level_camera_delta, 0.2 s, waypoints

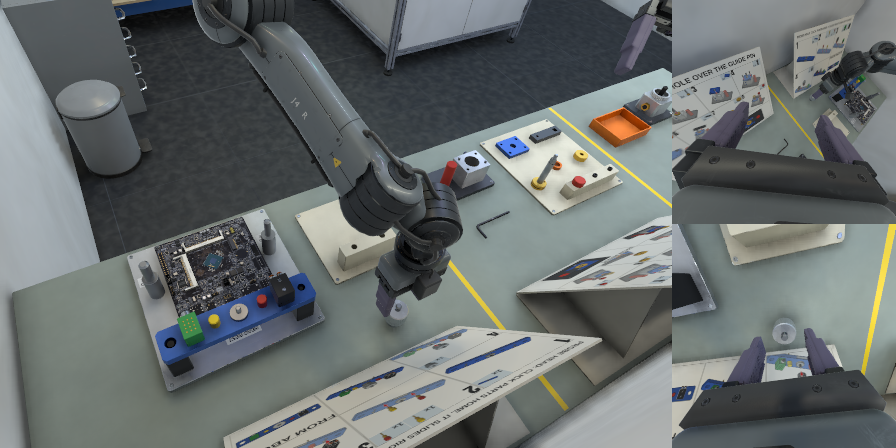R 150 632 350, 0 100 0, 88 0 48, 56. L 472 324 534, -33 66 -67, -94 -15 32, 94. Base. Camera 1563, 5 79 62, 100 -7 0

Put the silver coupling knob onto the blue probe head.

R500508500499501500500
